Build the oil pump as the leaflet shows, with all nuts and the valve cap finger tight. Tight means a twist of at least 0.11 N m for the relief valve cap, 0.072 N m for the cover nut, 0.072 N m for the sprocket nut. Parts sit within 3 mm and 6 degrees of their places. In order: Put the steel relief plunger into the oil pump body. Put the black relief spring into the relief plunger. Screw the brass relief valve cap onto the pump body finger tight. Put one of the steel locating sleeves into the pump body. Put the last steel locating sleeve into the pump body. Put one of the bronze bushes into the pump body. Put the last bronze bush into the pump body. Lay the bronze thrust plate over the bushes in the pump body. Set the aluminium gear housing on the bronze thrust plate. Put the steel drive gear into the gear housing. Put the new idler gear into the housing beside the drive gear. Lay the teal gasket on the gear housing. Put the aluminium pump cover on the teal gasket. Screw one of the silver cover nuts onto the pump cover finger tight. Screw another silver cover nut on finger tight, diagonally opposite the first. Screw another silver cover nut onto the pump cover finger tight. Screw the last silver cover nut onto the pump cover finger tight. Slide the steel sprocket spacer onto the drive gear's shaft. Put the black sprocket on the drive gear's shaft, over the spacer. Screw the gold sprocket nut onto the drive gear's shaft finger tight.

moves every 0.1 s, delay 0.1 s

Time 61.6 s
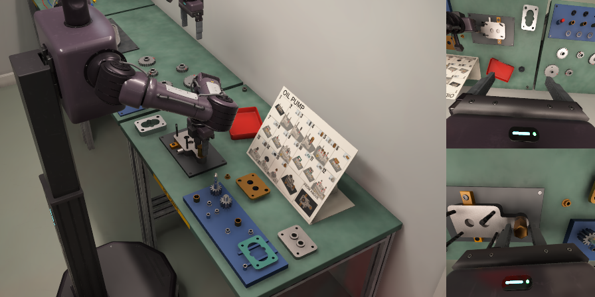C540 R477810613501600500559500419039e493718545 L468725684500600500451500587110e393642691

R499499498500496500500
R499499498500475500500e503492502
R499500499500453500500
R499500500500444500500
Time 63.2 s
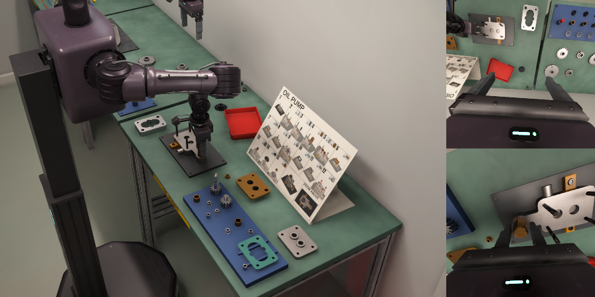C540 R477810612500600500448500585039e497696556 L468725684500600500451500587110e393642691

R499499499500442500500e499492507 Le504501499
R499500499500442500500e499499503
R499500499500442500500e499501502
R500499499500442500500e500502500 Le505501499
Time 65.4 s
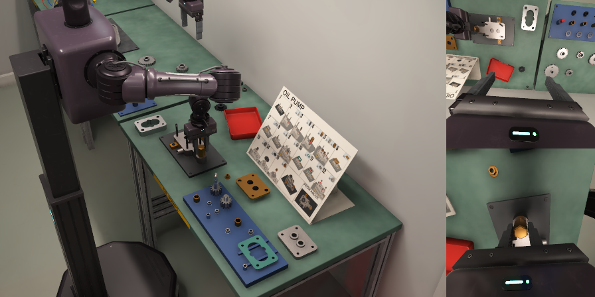C540 R477810612500600500406500465030e497702553 L468725683500600500451500587110e393642691

R499500500501557500500e498513493
R499500500500557500500
R500500500500557500500
R500500500500557500500
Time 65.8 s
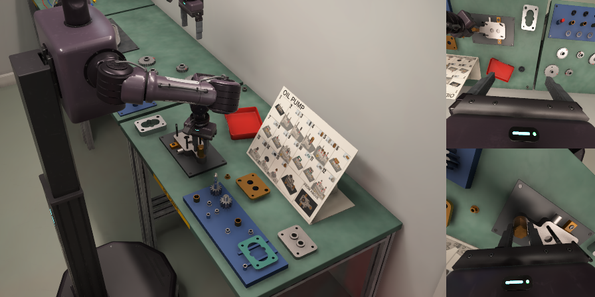C540 R476810612500600500419500559030e496710548 L468725684500600500451500587110e393642691

R500500500500557500500
R500499500500556500500
R500499500500557500500e497511497
R500499500500557500500e498507499
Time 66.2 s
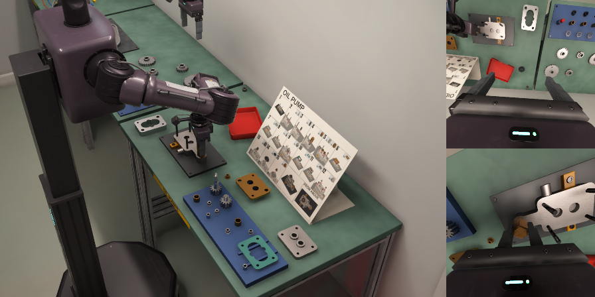C540 R476811612500600500493500600030e494716546 L468725684500600500451500587110e393642691

R500499499500557500500e500501500
R500499499500556500500e500499501
R500499499500556500500e500499502
R500499499500557500500
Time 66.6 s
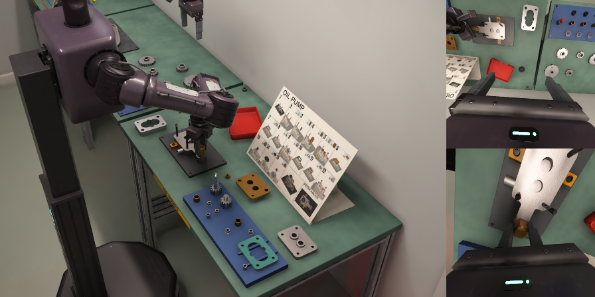C540 R476811612500600500572500570030e494716546 L468724684500600500451500587110e393642691

R500499499500557500500e500500501
R500499499500557500500e501497502
R500500499500557500500e501497502
R500500499500554499500
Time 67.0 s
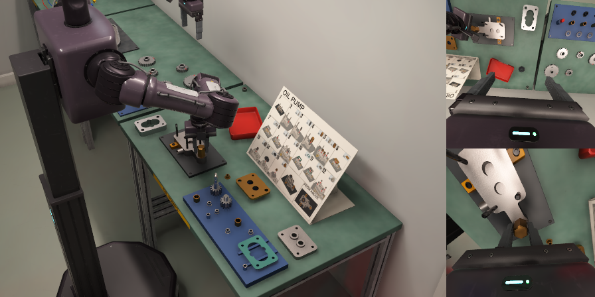C540 R477811613500600500600500491031e494716546 L468725684500600500451500587110e393642691

R499499499500534499500
R499499499500513500500
hold
hold
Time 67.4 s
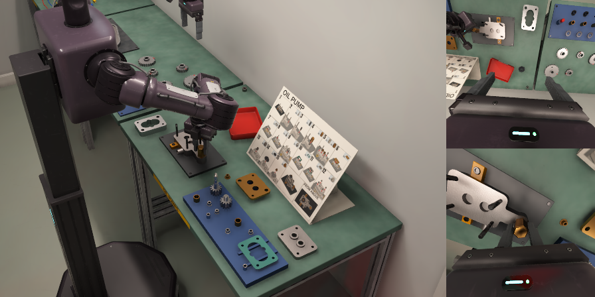C540 R477811612500600500588500452030e494718545 L468725684500600500451500587110e393642691

R499500499500501500510
R500500499500501500509
hold
hold
R499498499e501497502 L499500499
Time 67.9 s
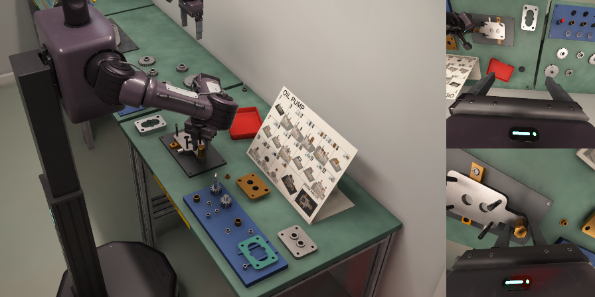C540 R477811612500600500588500452039e494718545 L468725684500600500451500587110e393642691

R498493500e503492502 L496503500500502500500
R498487499501499500500e504487502 L491507502500504500500
R499481495e507477500 L484515505500508500500
R500475491500498500500e508470498 L478522508500511499500
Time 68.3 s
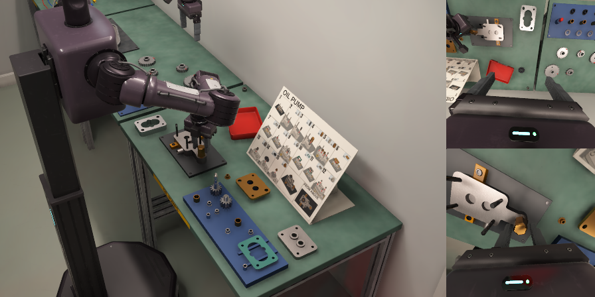C540 R477807612500600500588500452039e495714545 L465727684500600500455500589110e391642692

R501473481500497500500e507467489 L472528510500514499500
R502476471500496500496e505472476 L468532512500517500500e481520521
R503484460500495500500e501482464 L467535512500518500500e480526522
R505491452499494500493 L467536512500518500500e479529521
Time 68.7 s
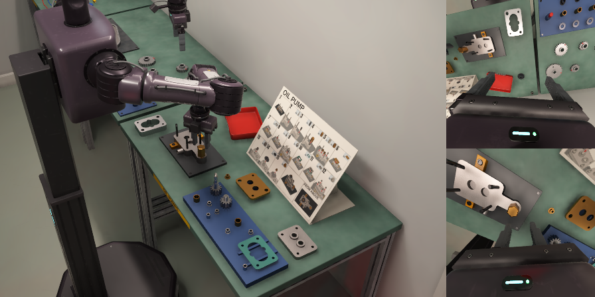C540 R478796602501600501590500457039e498701539 L453741690500600500477500597110e383648700

R506496449499493500500 L467535512501518500500e478529519
R506498448500493500497 L467535512501518500500e477531517
R505500448500493500500 L466535512500518500500e475534515
R505501449500493500500 L466535513500518500500e473535512
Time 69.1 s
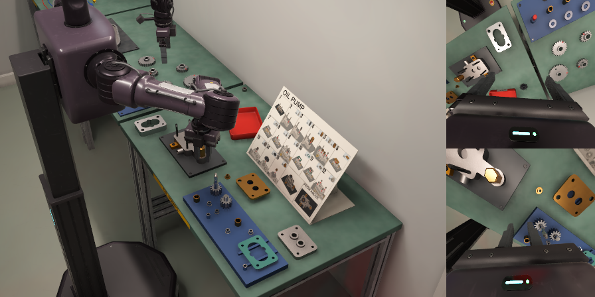C540 R481795577501600500595500468029e492696510 L437759696500600500509500600110e367666710

R505505450499494500500 L466535513500517500500e473535508
R505510451499494500500 L467534512501517500500e474533504
R505515451500493500500 L472530511501515500500e475531502
R505518453500494500497 L477525509500513500500e480524500
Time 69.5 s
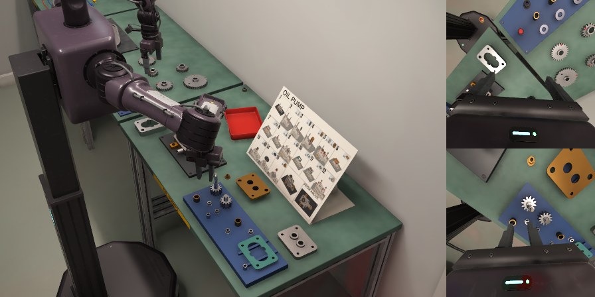C540 R483798558500600500597500476029e482695494 L424773701500600500531500595110e357678712

R505520457500495500500 L484517506500509500500e487515499
R504521463500495500500 L490510503501505500500e494508499
R503519473500496499500 L495504502e497504500
R502516483500497499500
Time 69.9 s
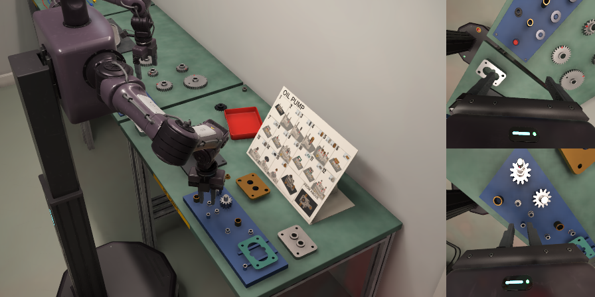C540 R485808539500600500599500485026e468695481 L418780704500600500542499591110e349686712

R500512491
R499508497
hold
hold
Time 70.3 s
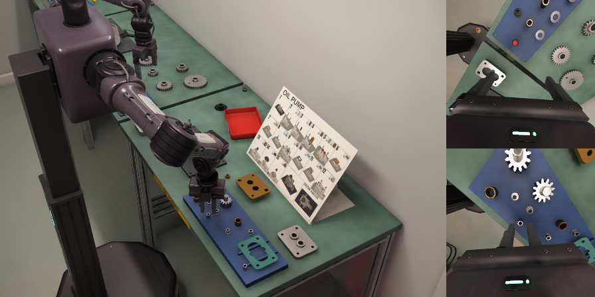C540 R485812537500600500599500486026e468695481 L418780704500600500542500591110e349686712

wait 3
L499499499
hold
hold
R499503500
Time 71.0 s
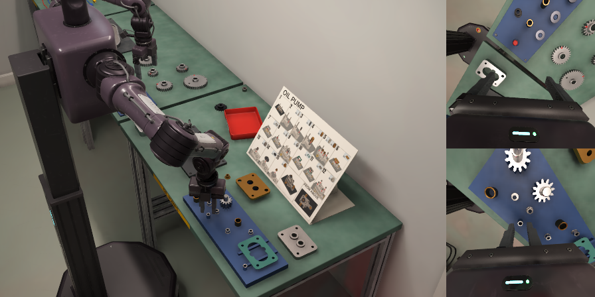C540 R485812537501600500599499486026e468695481 L418780704500600500542500591110e349686712

R499506500500500501500
R499511500
R499514500
R499512500
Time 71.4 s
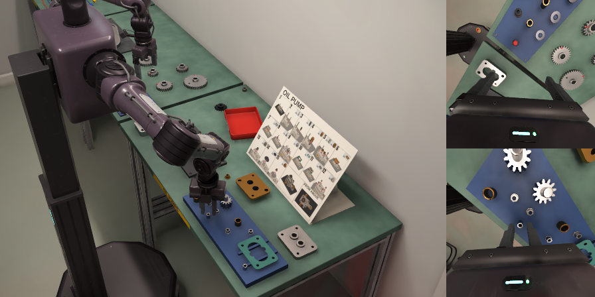C540 R485815537500600500599500486026e470696483 L418779704500600500542499591110e349686712

R499508500
R499504499
hold
hold
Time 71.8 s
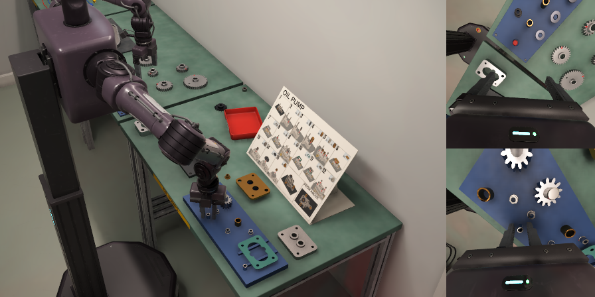C540 R485819537500600500599500486026e472697484 L418780704500600500542500591110e349686712

R499499500500500500474
hold
hold
hold
hold
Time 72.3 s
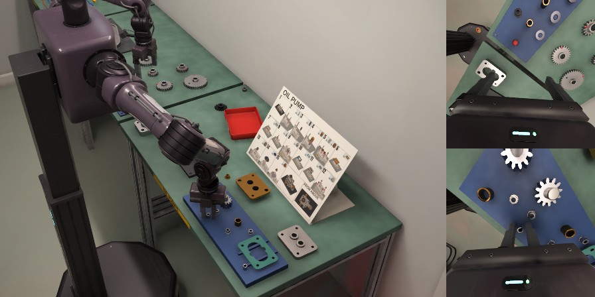C540 R485819537499600500599501486015e472697485 L418780704500600500542500591110e349686712

hold
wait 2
R499494501
R499487503
R498481511
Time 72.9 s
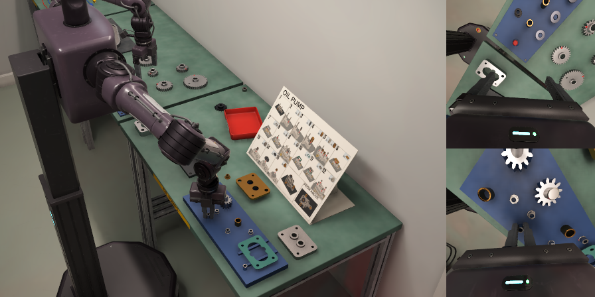C540 R485817538500600500599500486011e471697484 L418780704500600500542500591110e349686712

R497477521
R495475534
R494477544
R494480550 L499500500
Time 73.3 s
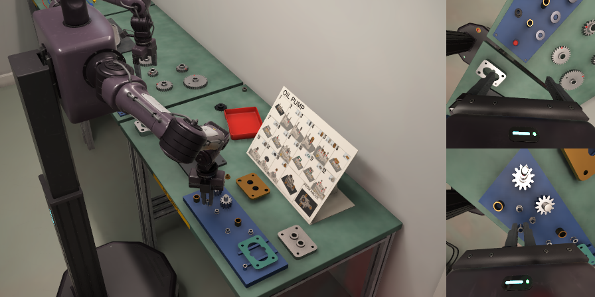C540 R484807550500600500599500486011e478697490 L418779704500600501542499591110e349686712

R494483552
R493487553
R492490554
R492491554e524505557
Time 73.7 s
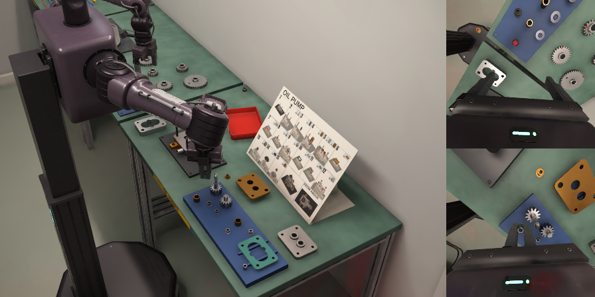C540 R482801570500600500599500486011e488698504 L418780704500600500542500591110e349686712

R492492554e519502560
R493492555
R493492555
R493492554
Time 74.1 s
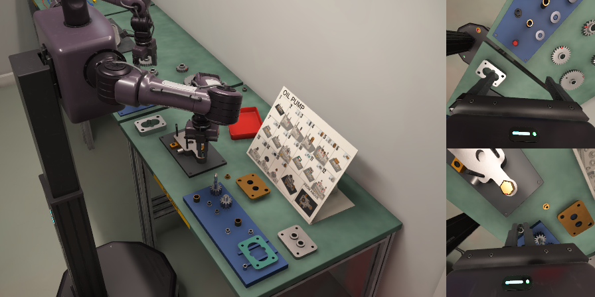C540 R479797598500600500599500486011e498700536 L418780704500600500542500591110e349686712

R493492553e499490559
R494495548e496488553
R495497542e492497545
R496502531
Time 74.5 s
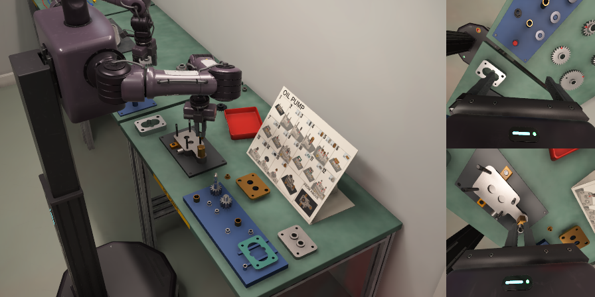C540 R476795621500600499599500486011e496698559 L418780705500600500542500591110e349686712

R498506519
R499507508
R499506501
R500503498
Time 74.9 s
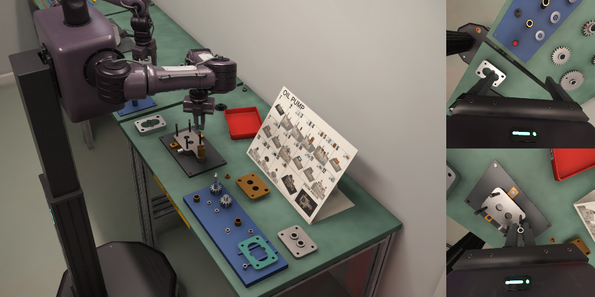C540 R475797630499600500599501486011e494700564 L418780704500600500542500591110e349686712

hold
hold
hold
hold
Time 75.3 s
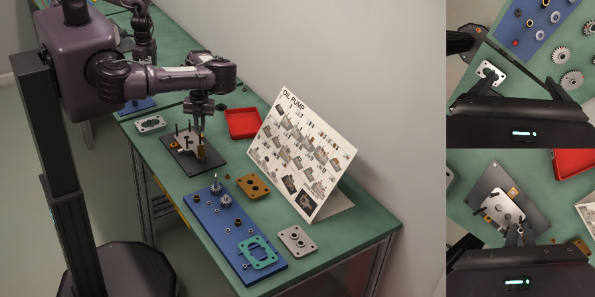C540 R475798629500600500599500486011e494700564 L418780704500600500542500591110e349686712

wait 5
R499500498
R499501498
R499503498500500499500
R499504498
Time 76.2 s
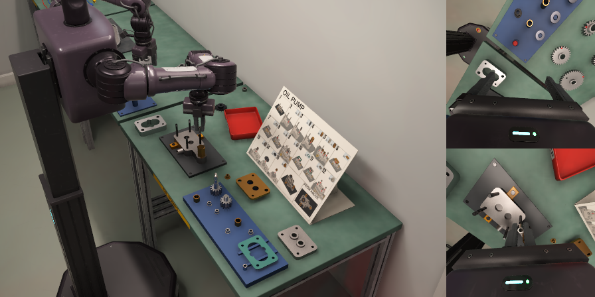C540 R475798629500600500599500486011e494700564 L418780704500600500542500591110e349686712

R499505498
R500505499
R500505499
R499505498
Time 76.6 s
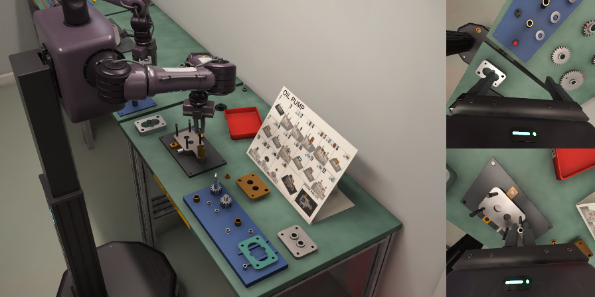C540 R475800629500600500599499486011e494701565 L418780704500600500542500591110e349686712

R499505498
R499505499
R500505499
R500505498
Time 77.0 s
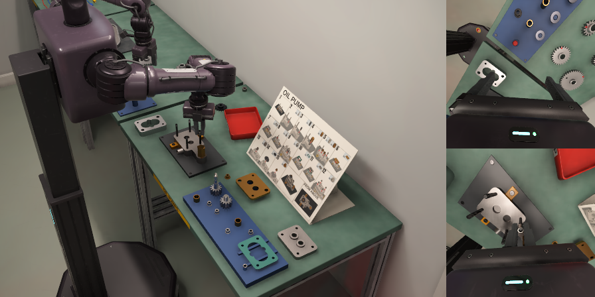C540 R475803629500600500599500486011e494703565 L418780704500600500542500591110e349686712

R499505498
R499505499
R499505499
R500505498
